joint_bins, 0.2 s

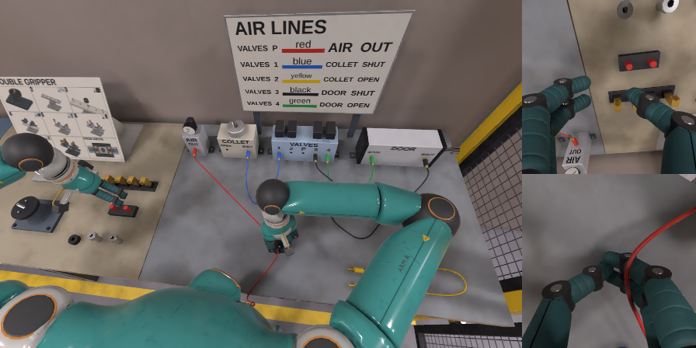R joints 87 60 -64 134 -83 96 155, 300 -147 42, -14 -8 -99, -47 88 0, 0, tips 0 -4 144, 12 2 146, -12 2 146. L joints 85 105 -49 132 -70 88 132, 348 321 164, 10 -1 -99, 16 99 1, 40, tips 0 29 145, 12 -28 147, -12 -28 146. Torso joints 449. Base. Camera 106 -171 732, 51 14 -85, 13 -99 -8

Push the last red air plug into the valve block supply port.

127 132 129 131 129 128 127 0 128 128 128 128 128 128 128 128 128 128 128 128 128 128 128 128 80 128 128 128 128 128 128 128 128 128 128 128 128 128
